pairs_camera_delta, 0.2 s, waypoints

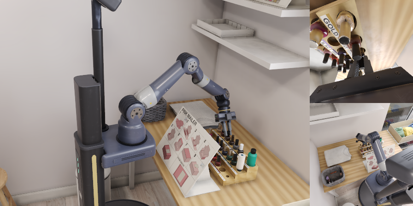R 417 175 1768, 13 99 -8, 95 -10 30, 17. Base. Camera 1034, 4 -90 -44

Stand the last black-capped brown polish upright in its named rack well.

position x=+0 y=+4 z=+2 grip=-6 | base forward=+0 left=+0 turn_left=+0.0
